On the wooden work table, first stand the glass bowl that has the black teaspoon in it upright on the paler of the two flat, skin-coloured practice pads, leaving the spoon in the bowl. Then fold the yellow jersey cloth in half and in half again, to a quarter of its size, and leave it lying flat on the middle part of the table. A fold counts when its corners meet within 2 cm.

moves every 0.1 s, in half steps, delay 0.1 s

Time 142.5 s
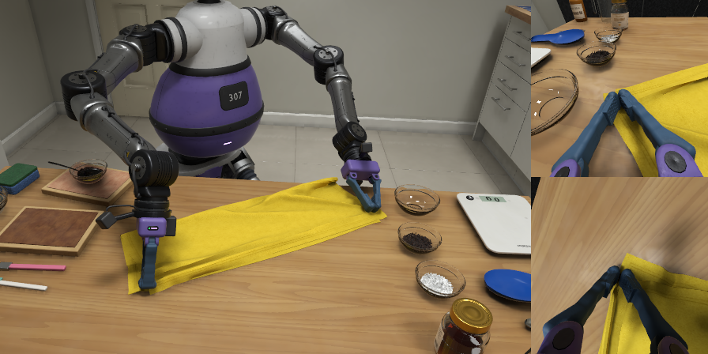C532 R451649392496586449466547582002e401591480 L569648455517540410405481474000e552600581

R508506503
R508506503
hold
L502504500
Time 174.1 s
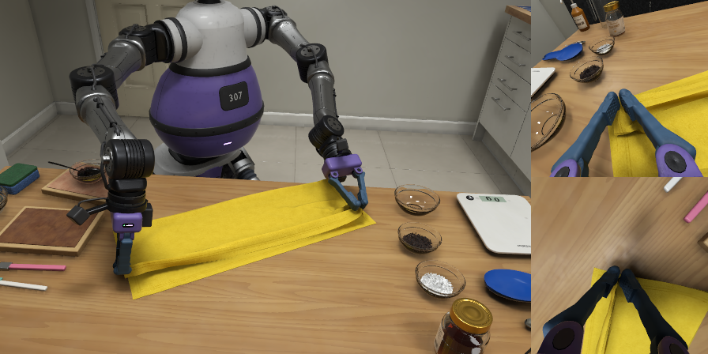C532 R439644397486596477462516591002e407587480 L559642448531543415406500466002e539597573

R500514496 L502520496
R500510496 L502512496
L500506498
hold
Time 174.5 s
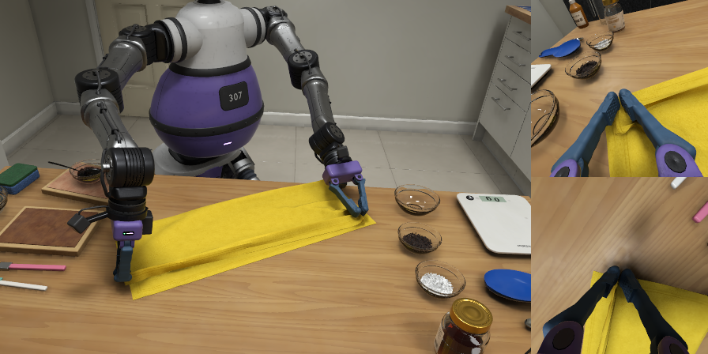C532 R439647395486596477462516591002e410589480 L560645447531543415406500466002e532601571

hold
hold
hold
R498500502 L500500504
R494502506 L499502508
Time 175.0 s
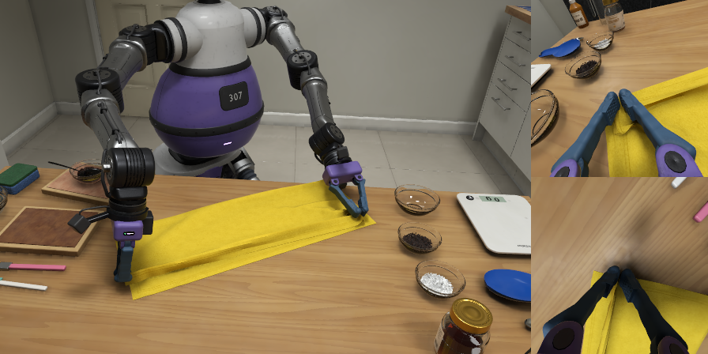C532 R439647396486596477462516591002e410589480 L560646448531543415406500466002e534601572

R491502511 L501502512
R489504513 L499502516e539476511
R491506513 L499504518e537480513
R491506513 L499506516500502500500
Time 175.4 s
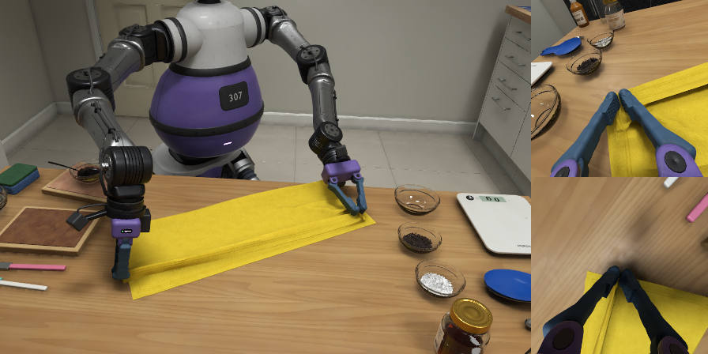C532 R437648398486596477462517591002e405589480 L560646450531542415406500466002e540598573

R493506509 L497506510
R496506506 L498502506
hold
L502500502
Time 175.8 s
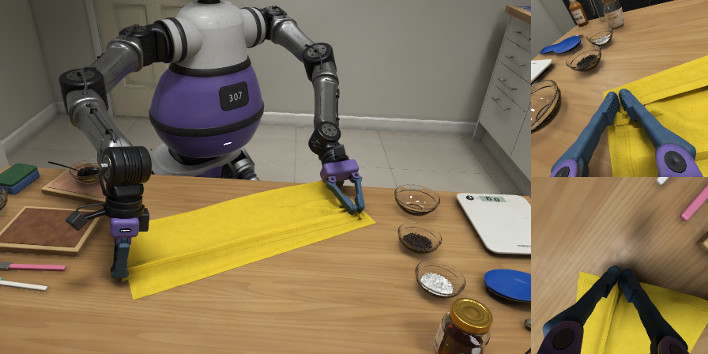C532 R436649400486596477462516591002e401589480 L559647452530542415406500467002e544597575

hold
hold
hold
R500500496 L500500496
R503500492 L502500494
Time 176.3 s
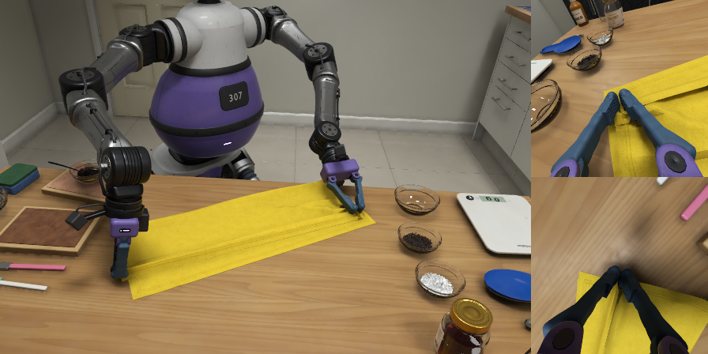C532 R436649400486596477462516591002e401589480 L559647453530542415406500467002e544597575

R505500488 L505502492
R507500487 L505502490
R507500485 L505502488
R507500485 L507502489
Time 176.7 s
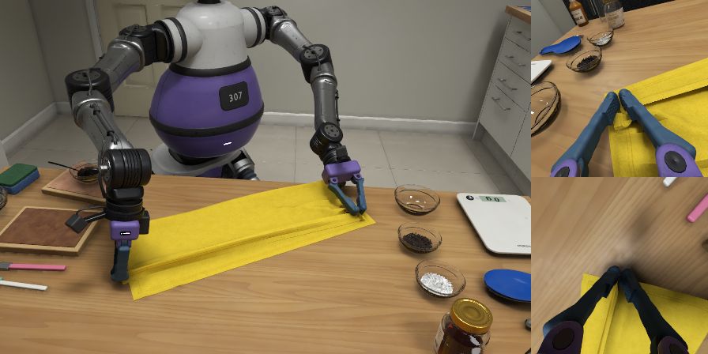C532 R437649397486596477462516591002e407590480 L560647451530542415406500467002e540599574

R507500485 L505500488
R507502485 L505498488
R505502488 L503498488
R503500492 L502500494e449522490
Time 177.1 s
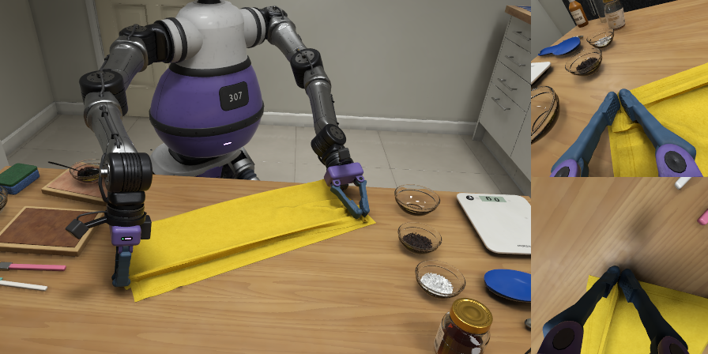C532 R438649394486596477462516591002e413590480 L561647448530543415406500467002e534601572

Le468512495
R502500498
L502500500
hold
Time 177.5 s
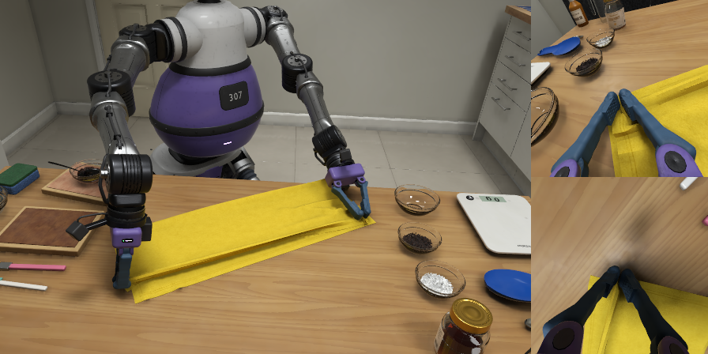C532 R439649393486596477462516591002e417590480 L562647448530543415406500467002e527604570

hold
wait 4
R500494498 L500494498
R500486498 L498486496e510492501
R502478498 L500478496e526482502
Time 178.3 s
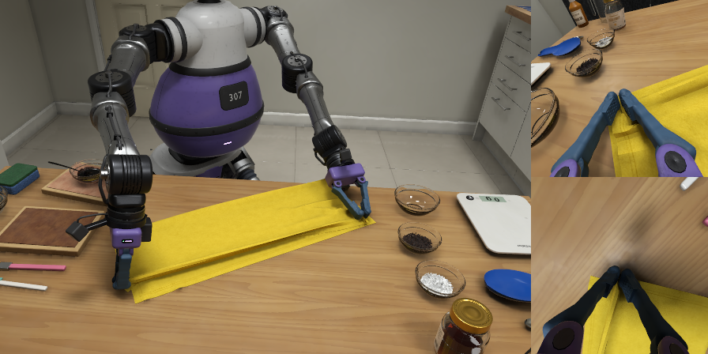C532 R439648393486596477462516591002e417589480 L562646447530542415406500467002e528603570

R502474496 L502474498
R502470494 L502474500
R502472496 L498474500
R500478498 L498478498
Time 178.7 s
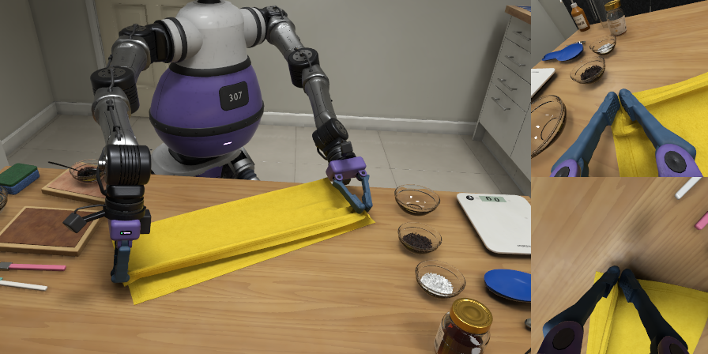C532 R439643392486596477461516591002e420587480 L562641447530542415406500467002e534599571

R500484496 L500484498
R500492498 L500492500
hold
R498500500
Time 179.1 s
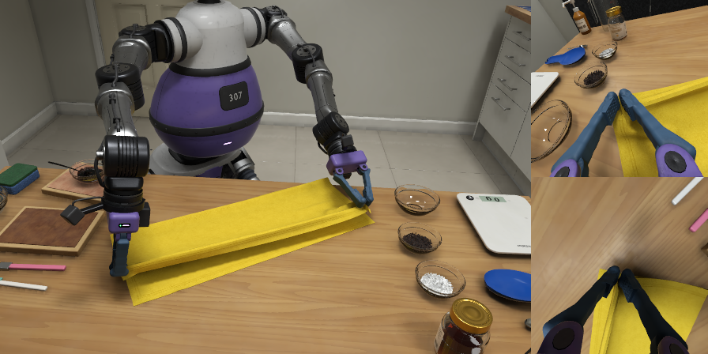C532 R440639391486596477461516591002e421585480 L562638447530543415406500467002e536596572

hold
hold
hold
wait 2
R502498498498500500500 L498496498
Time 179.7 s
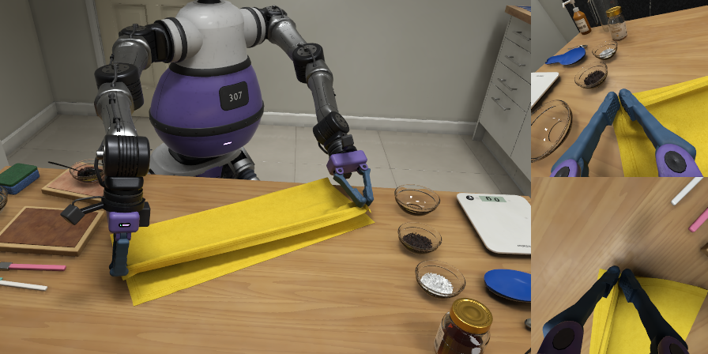C532 R439639391486596477462516591002e422585480 L562638447530542415406500467002e536596572

R504494498494500498500 L496494498
R506490500490500497500 L494490498
R508488501488500495500 L494488498
R508488501490500495500e460490499 L494490498e500496500
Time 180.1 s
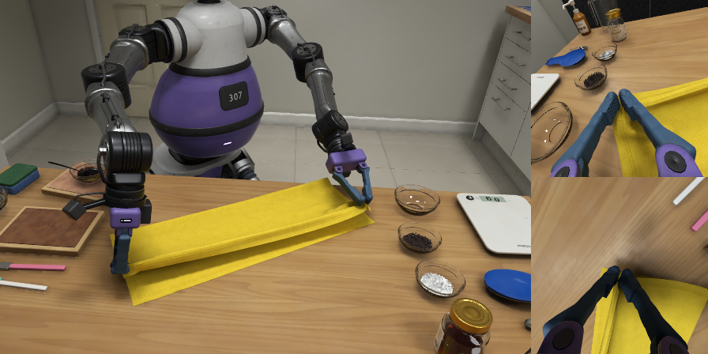C532 R441637391488595470462523590002e412585480 L560636446530542415406500467002e536595571

R506492502494500498500 L496492498e500496502
R504496502496500498500 Le498494500
hold
hold
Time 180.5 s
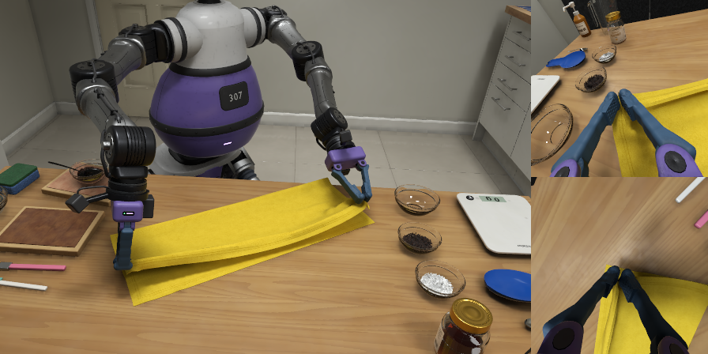C532 R441636392490594467463527589002e408584480 L560635446530542415406500467002e535594571

L500500500
hold
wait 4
R500504498 L500506500
R500510498 L500512502
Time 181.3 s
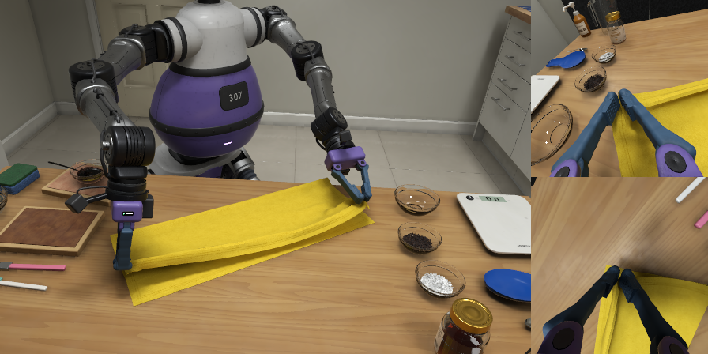C532 R442636392490594467463527589002e408584480 L560635446530542415406500467002e535595571

R500518500 L500518502
R498522502 L500522502
R498522502 L500522502
R500522500 L500522502
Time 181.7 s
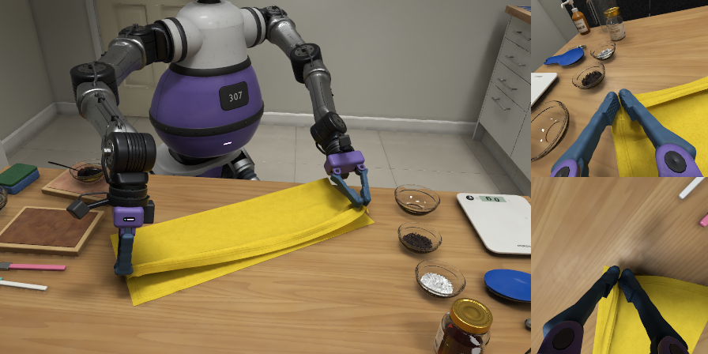C532 R441641392490594467463527589002e408586480 L560639446530543415406500467002e534597571

R500522502 L500522502
R498520502 L500522502
R496520502 L502518502
R498518502 L502518502
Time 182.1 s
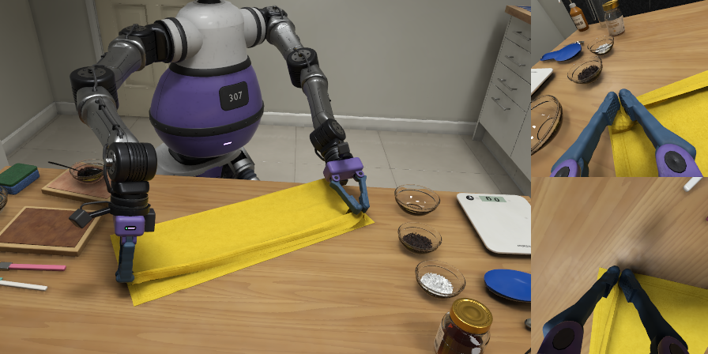C532 R441645392490594467463527589002e407588480 L560643447530542415406500467002e532600571

R498514500 L500516502
R498510500 L500512502
hold
R500502500
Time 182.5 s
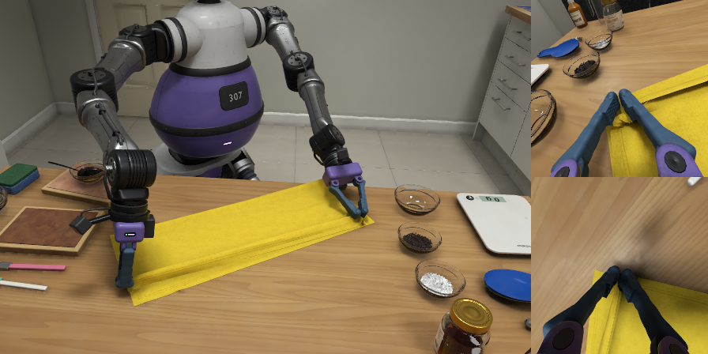C532 R441648392490594467463527589002e407589480 L560646447530542415406500467002e529603571

L500500500
hold
hold
R500500500500500500528 L500500500500500500528
hold
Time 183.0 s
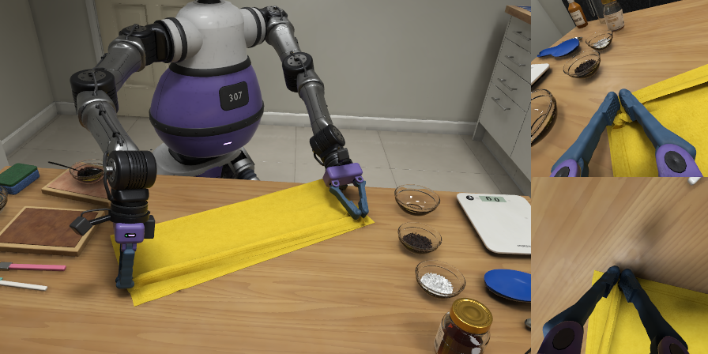C532 R441648392490594467463527589002e407589480 L560647447530542415406500467002e529603571

hold
hold
hold
hold
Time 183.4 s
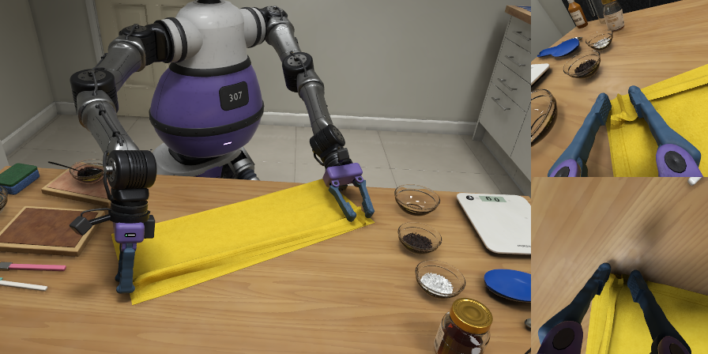C532 R441648392490594467463527589030e407589480 L560646447530542415406500467030e529603571

hold
hold
R500500500 L500498500
R500490500 L498490500
R500478500 L498480502
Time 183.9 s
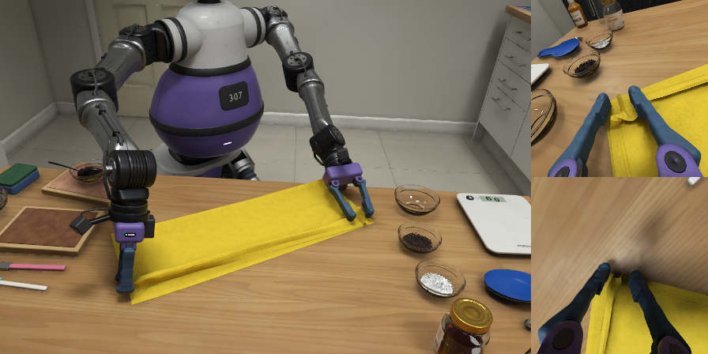C532 R441648392490594467463527589030e407589480 L560646447530542415406500467030e529603571

R500462502 L495468508
R499454510502500500500 L491462515502500500500
R497466532510498503500 L474468530508498503500
R496482556516496505500 L456480545513498507500
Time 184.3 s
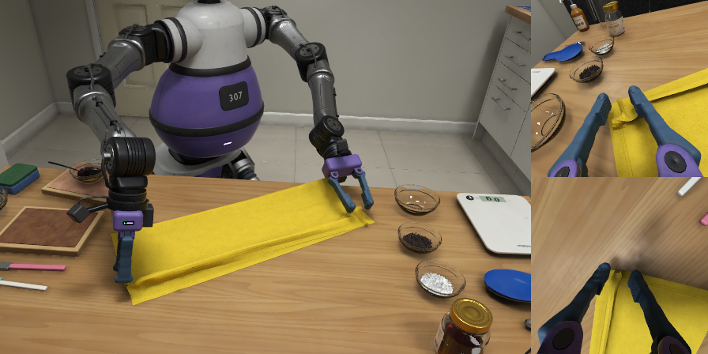C532 R441641393490594468462526589030e405586480 L559640449530543415406501467030e540594573

R494498572520494506500 L446496554519500508500
R492510578522494504500 L441506560521500508500
R492516578524494506500e465496505 L437512559521498508500e519462514
R494518574524494506500e473494506 L444516554519498508500e508468505
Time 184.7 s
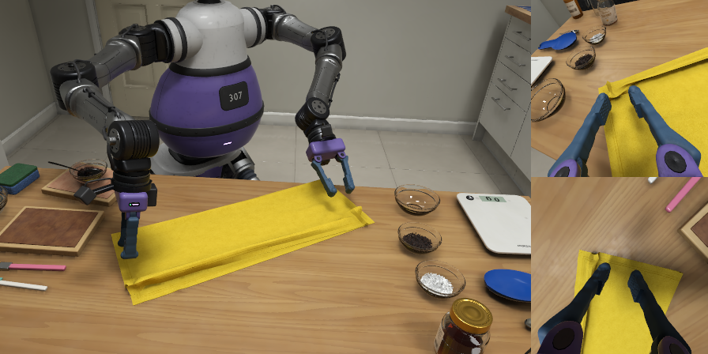C532 R439640410487597482458511590030e394585481 L546638462529556422406500465030e552582578

R496526554518496503500 L461526539516500505500e504490502
R497534532510498503500 L476534524510500503500e504514502
R501536516506500500500 L487536509506500502500e500524500
R500530506 L496532502
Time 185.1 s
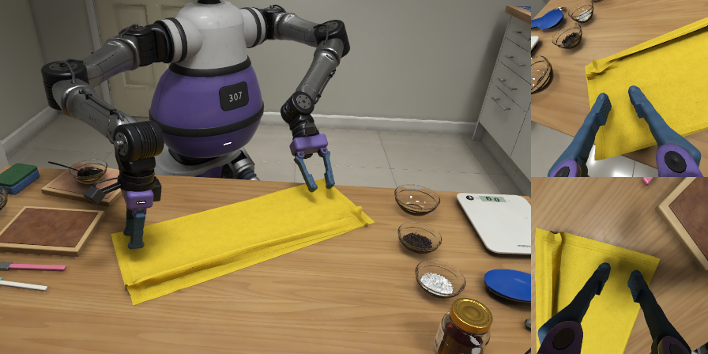C532 R438645419484598491455500589030e391586482 L539643469528563428406500465030e553581579

R498522500 L498524500
R500514498 L500516500
R500508500 L500508500
hold
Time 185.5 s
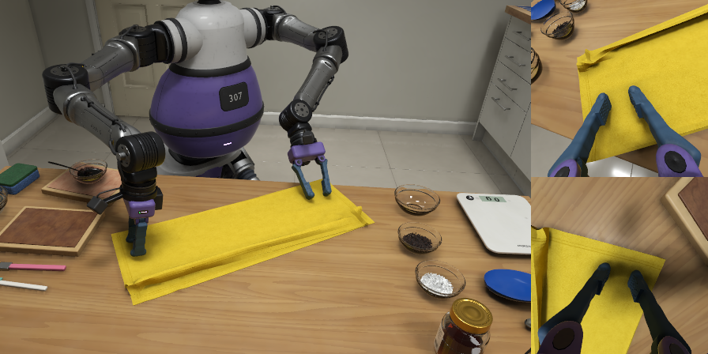C532 R438650420484599493455499589030e392588482 L538648469527564428406500465030e552585579

hold
R498504506500502500500 L502502500500502500500
R493504513500504500500 L502502500500504500500
R488504521500506502500 L504502500500506500500
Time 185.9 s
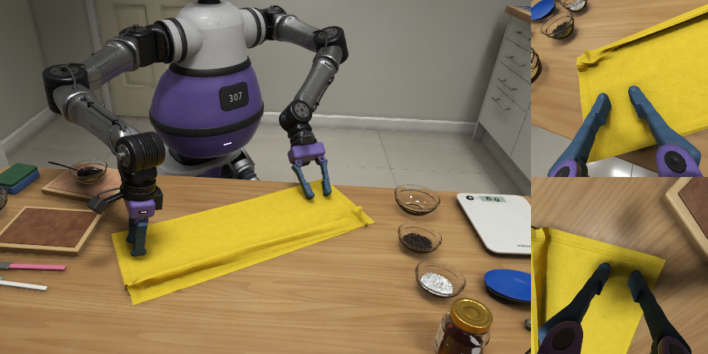C532 R438650421485599493456500590030e391588482 L538648469527564428406500465030e552585579

R488504527500508502500 L506502498500508500500
R490504529502508500500 L506502498500508500500
R490504529502508500500 L504502498500508500500
R489504531500508500500 L504502498502508500500
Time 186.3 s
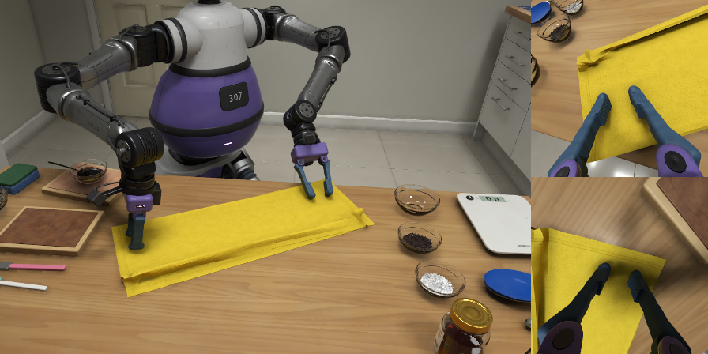C532 R436650427484598493461500592030e384587484 L539648469522564426404500471030e555585580

R491504531500508500500 L506502498502508500500
R491504531502510500500 L506502498500510500500
R493504532502510500500 L504502500500510500500
R493504532502508500500 L504502500500508500500
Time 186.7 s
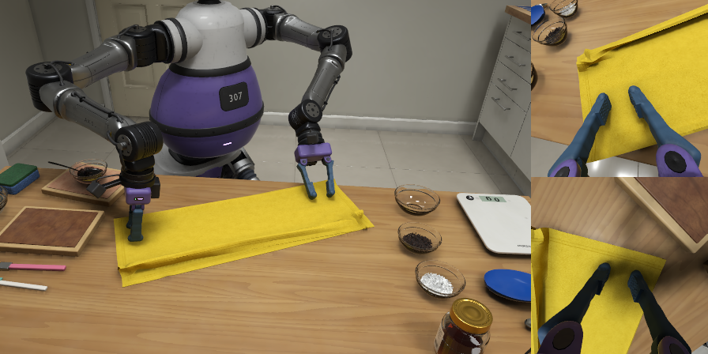C532 R434650432484598494467500594030e380587485 L540648469518564425403500477030e556585581

R495504532502508500500 L506502498500508500500
R497504532500508502500 L506502498500508500500
R497504532500508502500 L504502498500508500500
R498504526502506500500 L504502498500506500500
